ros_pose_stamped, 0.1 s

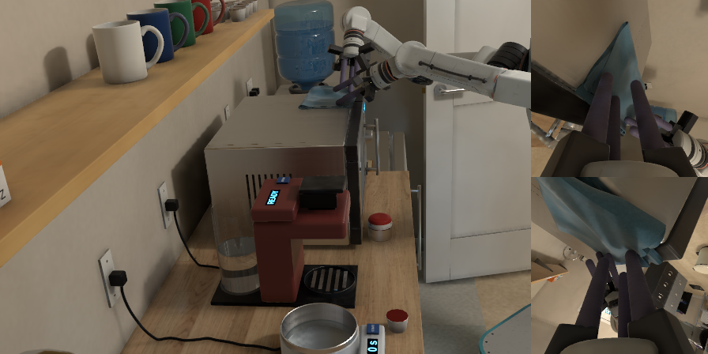R 515 -482 323, 57 48 -67, -51 -43 -74, 30. L 591 -436 314, 35 -81 -47, 18 -43 89, 33. Camera 1713 889 793, -49 -78 -38, -82 56 -10
right_pose: {position: {x: 0.5150, y: -0.4816, z: 0.3227}, orientation: {x: -0.828, y: 0.385, z: -0.172, w: 0.369}}
right_gripper: {position: 0.0301}
left_pose: {position: {x: 0.5910, y: -0.4364, z: 0.3143}, orientation: {x: 0.838, y: 0.173, z: 0.103, w: 0.507}}
left_gripper: {position: 0.0326}

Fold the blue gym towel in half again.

right_pose: {position: {x: 0.5155, y: -0.4824, z: 0.3224}, orientation: {x: -0.828, y: 0.385, z: -0.171, w: 0.369}}
right_gripper: {position: 0.0304}
left_pose: {position: {x: 0.5944, y: -0.4325, z: 0.3130}, orientation: {x: 0.842, y: 0.158, z: 0.094, w: 0.508}}
left_gripper: {position: 0.0329}
